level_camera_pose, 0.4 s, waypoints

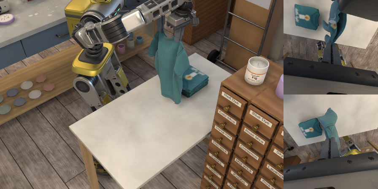R 130 733 1081, -8 100 4, -77 -3 -64, 3. L 63 733 1165, 2 100 -9, -77 -4 -64, 3. Base. Camera 1139, -2 70 72, 100 2 0
R532683520492600504423497436003 L516683541502600491423496436003 B500500500

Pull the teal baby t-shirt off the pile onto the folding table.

R527686515489599502424493436006 L510686536499599489423492436000
